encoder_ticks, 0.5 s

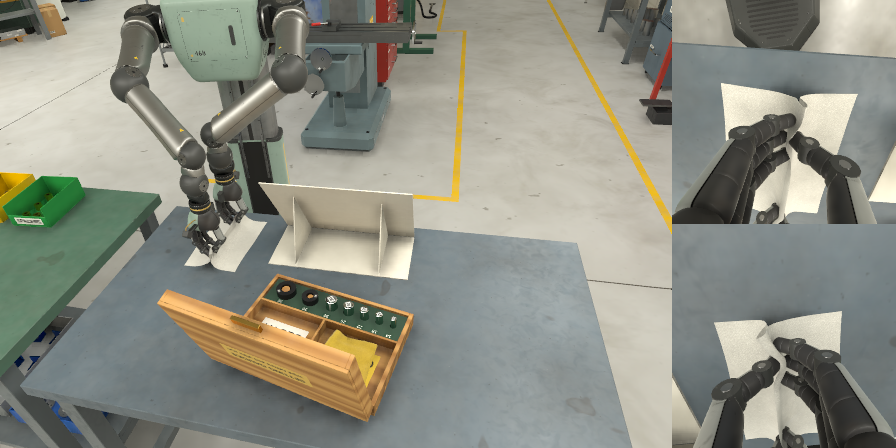R joints 80 -6 -123 52 -60 10 -105, 579 -3 46, 0 -3 -100, -20 -98 3, 0, tips 0 -11 145, 23 -3 145, 0 6 147, -23 0 145. L joints 82 11 -122 95 -56 -10 72, 429 32 45, -1 -2 -100, 19 98 -3, 0, tips 0 14 144, 23 4 145, 0 -3 148, -23 3 145. Torso joints 908. Base. Camera 1614 489 919, -79 -8 -61, -5 100 -7
2960,1983,646,2640,1370,2163,852,0,0,-11,145,23,-3,145,0,6,147,-23,0,145,2983,2172,665,3133,1407,1933,2868,0,0,14,144,23,4,145,0,-3,148,-23,3,145,908,0,0,2048

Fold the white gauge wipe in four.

3020,2014,681,2721,1329,2163,879,0,0,-2,141,23,-3,145,0,-1,144,-23,-1,145,3040,2190,697,3197,1363,1960,2911,0,0,7,142,23,4,144,0,4,145,-23,4,144,908,0,0,2048
